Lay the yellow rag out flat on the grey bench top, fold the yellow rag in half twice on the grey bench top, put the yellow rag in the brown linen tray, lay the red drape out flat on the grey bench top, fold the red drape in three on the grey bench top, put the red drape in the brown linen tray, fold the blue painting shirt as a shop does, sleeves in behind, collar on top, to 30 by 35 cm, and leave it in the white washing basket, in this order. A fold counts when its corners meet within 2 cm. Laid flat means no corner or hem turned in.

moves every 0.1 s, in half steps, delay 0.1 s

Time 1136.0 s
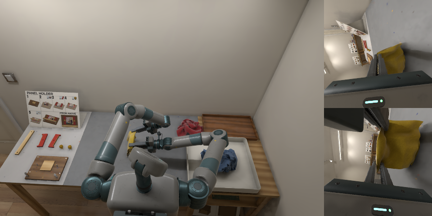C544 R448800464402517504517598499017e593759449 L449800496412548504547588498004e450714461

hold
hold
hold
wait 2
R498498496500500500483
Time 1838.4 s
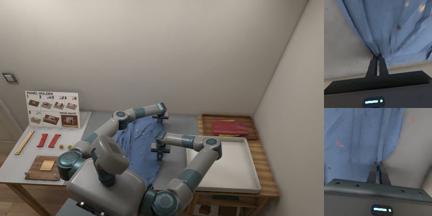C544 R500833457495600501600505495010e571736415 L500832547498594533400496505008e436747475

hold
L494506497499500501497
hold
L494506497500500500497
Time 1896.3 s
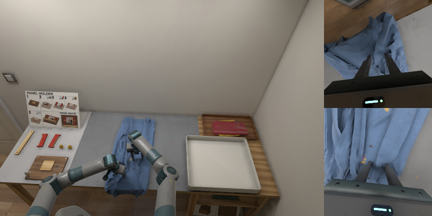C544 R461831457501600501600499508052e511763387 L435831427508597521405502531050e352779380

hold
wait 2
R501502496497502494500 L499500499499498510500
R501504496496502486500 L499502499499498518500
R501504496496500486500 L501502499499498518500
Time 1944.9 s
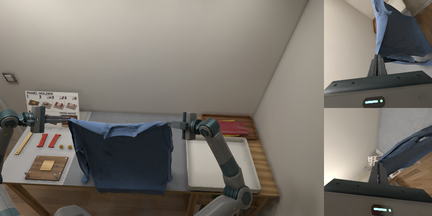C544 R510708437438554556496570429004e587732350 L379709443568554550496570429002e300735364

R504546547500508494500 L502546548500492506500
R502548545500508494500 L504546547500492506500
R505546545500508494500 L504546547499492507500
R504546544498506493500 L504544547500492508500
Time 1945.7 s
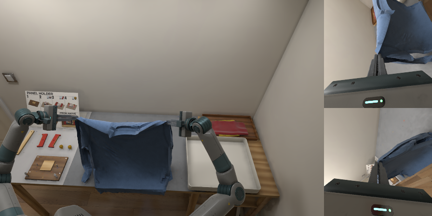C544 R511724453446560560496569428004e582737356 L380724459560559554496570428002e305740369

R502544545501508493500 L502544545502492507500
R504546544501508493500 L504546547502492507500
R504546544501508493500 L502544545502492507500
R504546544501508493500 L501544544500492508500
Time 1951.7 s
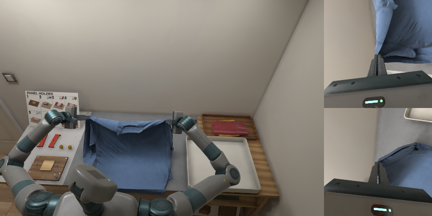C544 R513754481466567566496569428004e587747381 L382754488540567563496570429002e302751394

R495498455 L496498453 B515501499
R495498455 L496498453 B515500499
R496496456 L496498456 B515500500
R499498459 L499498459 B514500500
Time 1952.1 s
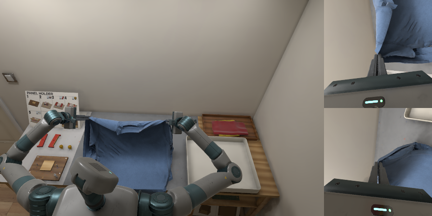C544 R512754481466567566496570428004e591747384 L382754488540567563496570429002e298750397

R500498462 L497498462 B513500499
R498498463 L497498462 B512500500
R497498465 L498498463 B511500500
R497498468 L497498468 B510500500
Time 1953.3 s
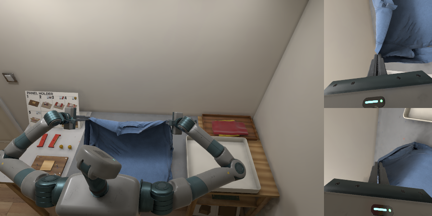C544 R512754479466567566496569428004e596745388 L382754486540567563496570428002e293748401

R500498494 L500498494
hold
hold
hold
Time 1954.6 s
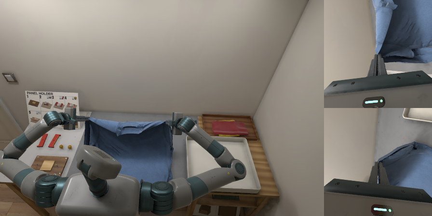C544 R512754479466567566496569428004e596745387 L382755486540567563496570428002e293748401

hold
R500504503 L499502504
R502510510499500499500 L498510511499500501500
R501520523496502499500 L501520523496498502500
R501528531 L503528532496498502500
R505534539494504497500 L505532539496498502500
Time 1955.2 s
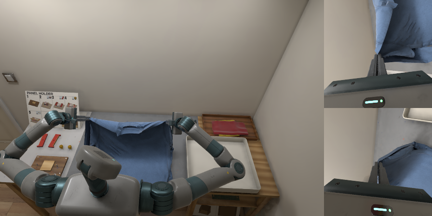C544 R512757482467568565496568427004e594747390 L382757489540568562496568427002e294750403

R506536541 L505536542494498503500
R509534541496504496500 L505536542494498503500
R508536539496504496500 L503536541494496503500
R506538538494502497500 L503538541494496503500
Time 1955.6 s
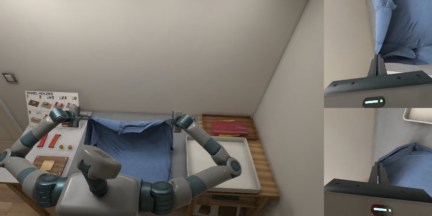C544 R514763489469571564496566425004e591749393 L383764496538571559496566425002e298753407

R503540538494502497500 L502538540496496504500
R503542538494502497500 L505538539496498504500
R502542537494504497500 L505538539496498504500
R503540535494504495500 L503538538494498503500
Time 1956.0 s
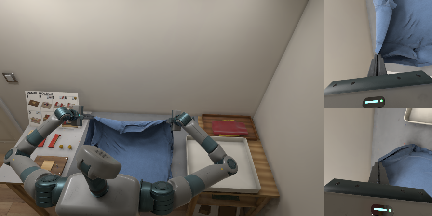C544 R514770496470573561496563422004e588752397 L384770503536573558495563423002e303756411

R499540534493504496500 L500540538493496505500
R502544534493504496500 L499540537493496505500
R503546535494504497500 L500540538493496505500
R505548537496504496500 L500542538494496503500
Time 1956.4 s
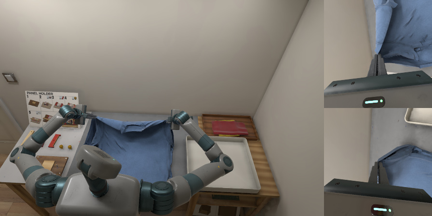C544 R514776501473576559496560420004e585754401 L384776509533576556495560420002e306757415

R503546535494502495500 L503542535494496503500
R503544535493502496500 L500542535494496503500
R503542535493504496500 L502542534495496506500
R502544534493504496500 L502544534495496506500
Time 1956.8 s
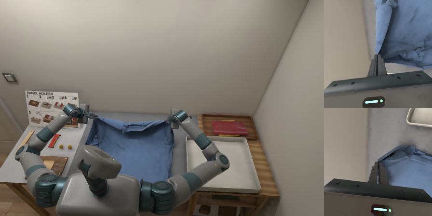C544 R515784507475579556496557418004e581757404 L384784516531579553496557418002e311759418

R500544535493504496500 L503546532493498505500
R500544535493502496500 L501546531493498505500
R500544535493502496500 L500548530493498505500
R500546533493502496500 L500548530493496505500
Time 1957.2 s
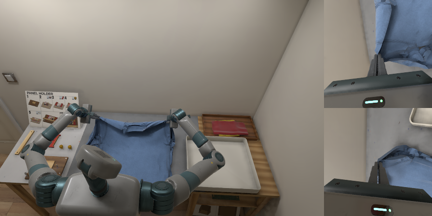C544 R515792514478582553496553416004e577758409 L385791521528582550495554416002e315761422

R501546531493504496500 L500546530493496505500
R503546530493504496500 L503544530493498505500
R503546530493504496500 L504542531493498505500
R500546530493502496500 L504544531493498505500
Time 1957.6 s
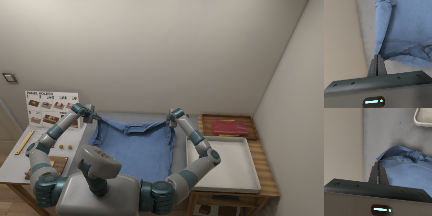C544 R515801520480585549495549413004e570761414 L385800527525585547495550413002e322763426

R499546531493502496500 L503546532493496505500
R499546531493502496500 L503548532493498505500
R500546530493502496500 L500548533493498505500
R501544528491502498500 L500548530493498505500
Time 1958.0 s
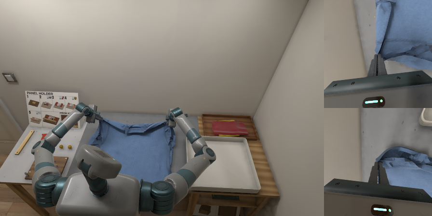C544 R515808525482587546495546411004e566761418 L385807532523587544495546411002e327764429

R503544527493502499500 L500548527492498503500
R503544527493502499500 L501548525492498503500
R503546527494502497500 L501546525493498502500
R501548525493502496500 L501546528494498503500
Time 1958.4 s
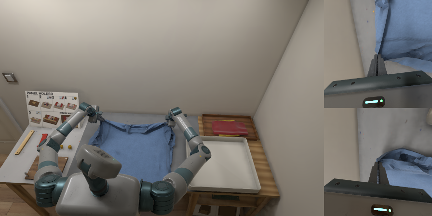C544 R515816530483589542495542409004e560762422 L386816537521589539495541409002e333764433

R503548524494500497500 L501544528494498503500
R502540518494500497500 L500536521
R502528513496500499500 L501526514496500502500
R500514506
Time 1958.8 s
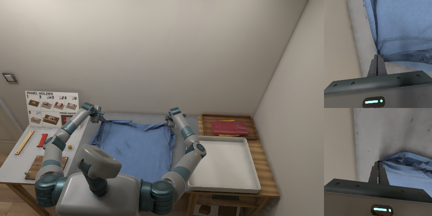C544 R516824534484591538495538408004e553763426 L386823542520591537495538408002e340764437

hold
hold
hold
hold
hold
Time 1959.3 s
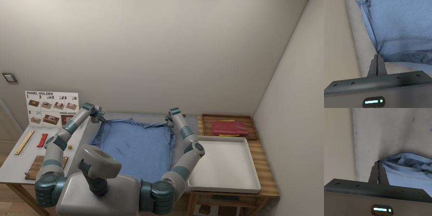C544 R516825534485591538495537407004e552763427 L386824542519591536494537407002e342764438

R500498500
hold
R500498500
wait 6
L499498499
R501498501 L499500501
R503498506499500501500 L499502507
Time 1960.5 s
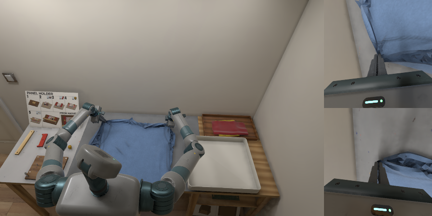C544 R516825535485591538495537407004e551763427 L386824542519591536494537407002e342764438

R504498514496502502500 L499504513497498500500
R507500520494502500500 L498504517494498500500
R505502524493502499500 L495504520494498500500
R505504524493500499500 L497506521494500500500
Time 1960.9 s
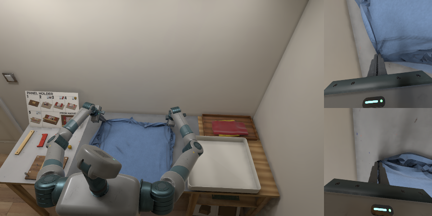C544 R517825537484592536494536407004e549762429 L385825544519592535495536407002e345763440

R504506522493500499500 L497508521492500500500
R502506518493500499500 L499506518492500500500
R502506513493500499500 L499506513493500502500
R502502507494500500500 L499504507496500502500
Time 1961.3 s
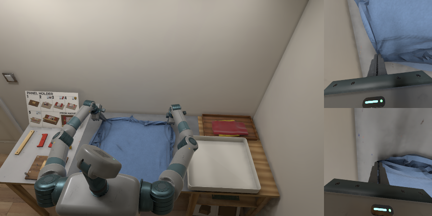C544 R517827541484594531495531405004e539757436 L385827549520593530495531405002e354758445

hold
hold
hold
hold
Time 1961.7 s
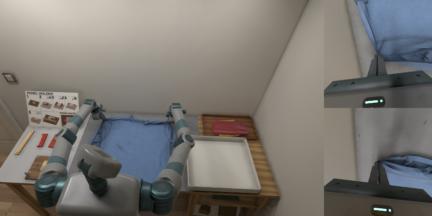C544 R517827542484594530495529404004e537756437 L385828550519594528495530405002e357757446

R500498497
hold
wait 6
R500490494500502500500 L501490496500498500500
R500484492500504500500 L505480494500496500500
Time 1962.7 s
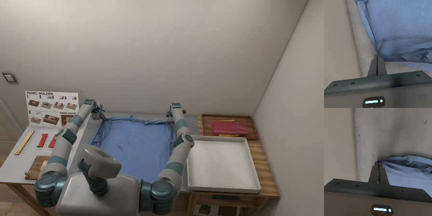C544 R517828542484594530495529404004e536756437 L385828550519594528495530405002e357757446

R498474490501508499500 L508466491500494500500
R494466489501510499500 L511456488500490500500
R491460489500514500500 L512452487500486500500
R487458488500516500500 L516452485500484500500
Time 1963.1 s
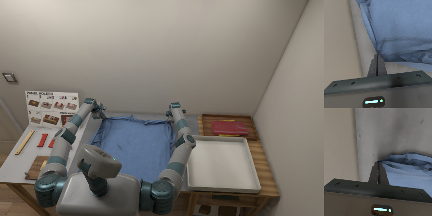C544 R517824542486594531491530405004e539756436 L386824549518594529498530405002e354757446

R481460488499518501500 L522454482499482499500
R477464487499520501500 L526458478497478500500
R472470486499522501500 L531464474496476499500e509504502
R472476486499524501500 L536470473496474499500
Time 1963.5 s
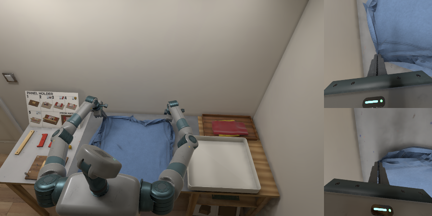C544 R514818540489594532481529406004e542755435 L389816546515594530509529405002e351756445

R471482484497524500500 L537474471496474499500
R471484484497524500500 L540476471497474497500
R468486485497524500500 L540482471497474497500
R468488485497524503500 L543488471497472497500
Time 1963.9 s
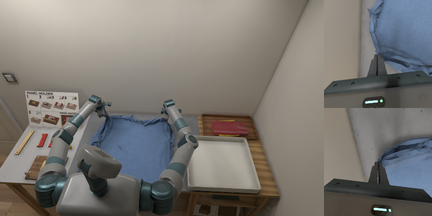C544 R509815538493595532468528409004e541755436 L396812542511595530523527407002e352758445

R468494485497524503500 L543496471497472497500
R468502485497522503500 L541506470497472497500
R469510483494522503500 L541514470494474497500
R471516484494520503500 L538522470493474496500
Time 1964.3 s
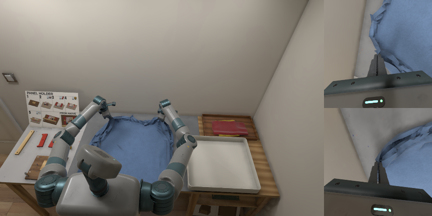C544 R504815536496595531456526414004e539756436 L402812538508595530538525411002e354760444

R472522486494520503500 L536530473494476497500
R475528488496518502500 L531536474494478497500
R480532490497518500500 L526542478496480499500
R484534491499516499500 L522544482497482500500
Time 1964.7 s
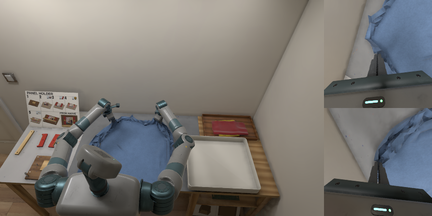C544 R500819534498596528447523419004e535758437 L408817534505596527550521416002e358764444

R488536492499514499500 L515546487499486501500
R493536493499512499500 L509546490500488503500
R494530495 L505538491
R497522494501506499500 L503526494501496501500
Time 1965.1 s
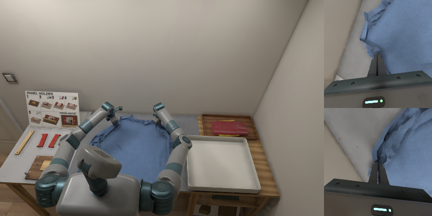C544 R498824534500596528441522422004e533760437 L410824532503596527556521420002e361766443

L501512496
L500504497
hold
hold
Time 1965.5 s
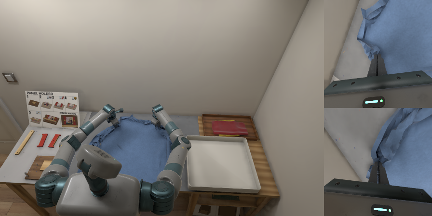C544 R498827533502596528439523424004e532762436 L411828531502596527557522421002e361768443

hold
R500498497
R500498497500500500526 L500498497500498500528
hold
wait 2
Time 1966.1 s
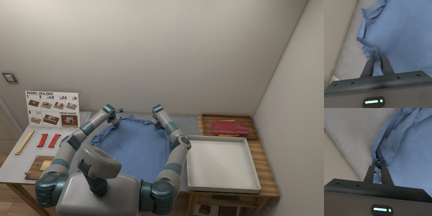C544 R498827533502596528439523424030e532762436 L411828531501596527558521421030e361768443

hold
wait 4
R498484496500502500514e490500502 L499484499501502499514
R497468494501504501500 L497470497501502496500
R491450495504512504500 L491446492501506493500e482488499
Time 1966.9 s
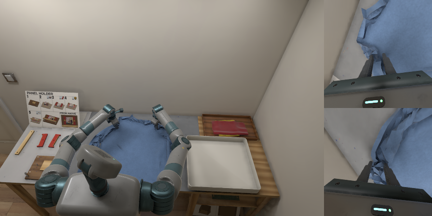C544 R498826533502596528439523424044e532762436 L410826531502596528557521421044e360768443

R484440497507520507500 L485430484498512490500
R474442498509528511500 L475424477498518490500
R465452500511534515500 L465432473495524493500
R459466501509538517500 L456442468496528496500
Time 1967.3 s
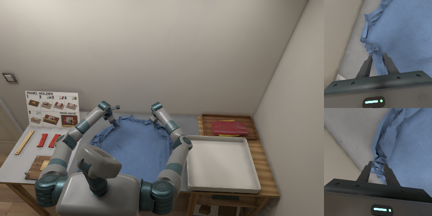C544 R495818533501595532430523433044e534761436 L408817529508596527553519417044e356766442

R455474499508540518500 L450452466496532499500
R455480499508540518500 L447462460496536499500
R453482501508538518500 L447468454496540502500
R455488502506536517500 L449476446496542502500
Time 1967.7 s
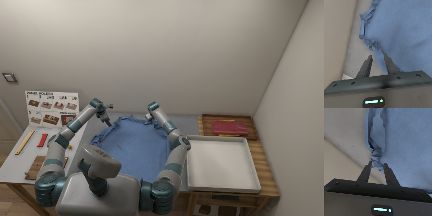C544 R487814533499593537413518453044e531763436 L399809523514597522534516407044e343762439

R456492504506534514500 L453484439496544502500
R459496503506532514500 L454488431496544502500e443502470
R463500505505530513500 L457490428496544502500
R466502504505528513500 L460490425499544501500
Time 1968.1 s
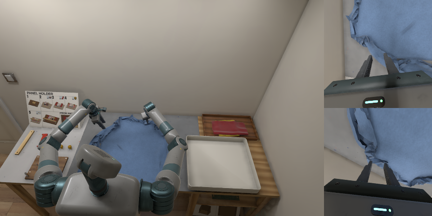C544 R481813534499592539406512469044e527764436 L392807514517597517513515402044e334761435

R469502504503526511500 L465490422499546501500
R470504503505522510500 L466490418499546501500
R472506501503520508500 L466490415499546501500
R475510501503518508500 L469492412499544501500
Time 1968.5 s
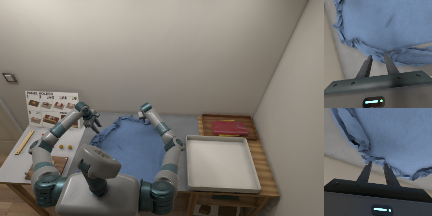C544 R475814535499591541402507483044e523766437 L386805502520597512488515402044e324762429

R477512501502516507500 L470494414499544501500
R482510499 L478496429499536501500
R489508501500506503500 L485500446499526501500
R496504499501504501500 L494502468499514501500
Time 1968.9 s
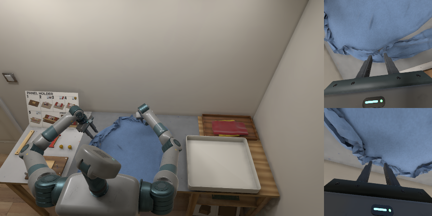C544 R471816536499591542400503491044e518767437 L381805489522597507464515408044e313760420

hold
R500498497 L501498493
hold
hold
hold
